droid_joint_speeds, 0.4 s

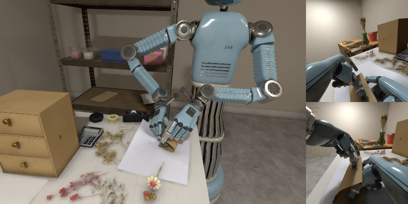R joints 14 70 -70 115 133 43 -19, 407 -210 14, 20 61 -76, 95 -31 1, 46, tips 17 40 127, 17 135 127, 7 69 79, -10 63 70, -21 61 61. L joints 44 13 -68 94 -2 -53 89, 463 -216 74, -10 -46 -88, -96 29 -5, 48, tips 17 -39 128, 17 -138 128, 7 -69 82, -9 -62 72, -21 -61 62. Torso joints 411. Camera 1050 -206 493, -90 -12 -42, -15 99 3

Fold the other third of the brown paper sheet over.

[0.00, 0.00, 0.00, 0.00, 0.00, 0.00, 0.00, 0.60, 0.000, 0.000, 0.000, 0.000, 0.000, 0.000, 0.000, 0.000, 0.000, 0.000, 0.000, 0.000, 0.000, 0.000, 0.000, -0.06, 0.01, -0.01, -0.02, -0.05, 0.05, 0.01, 0.56, 0.000, 0.000, 0.000, 0.000, 0.000, 0.000, 0.000, 0.000, 0.000, 0.000, 0.000, 0.000, 0.000, 0.000, 0.000, 0.000]
